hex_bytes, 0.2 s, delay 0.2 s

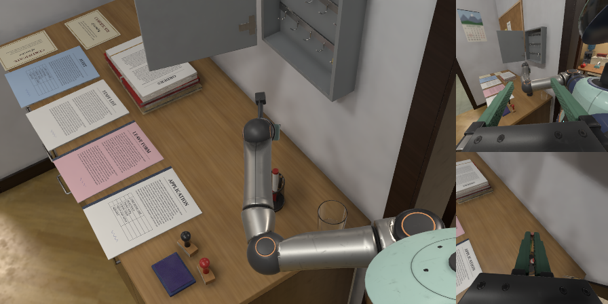R 42 1142 1066, 14 70 70, 99 -2 -17, 7. L 26 858 336, 10 7 99, 99 -5 -9, 80. Camera 2206, -4 75 66, 100 6 0

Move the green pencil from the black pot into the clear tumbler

8B08FD6FF75B7D989EF2F800800800800800800000
